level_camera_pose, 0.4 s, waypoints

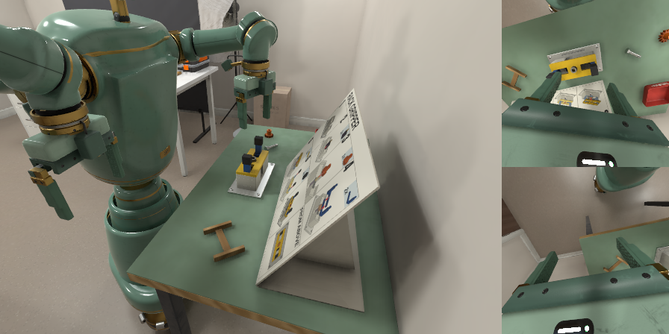R -279 281 361, 0 100 0, 29 0 96, 110. L 11 277 669, 0 100 0, 68 0 73, 85. Base. Camera 1254, 0 55 84, 100 1 0
R430570340500600500529500596110 L503569417500600500568500573085 B500500500

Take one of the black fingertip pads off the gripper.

L503571419500600500589500545078
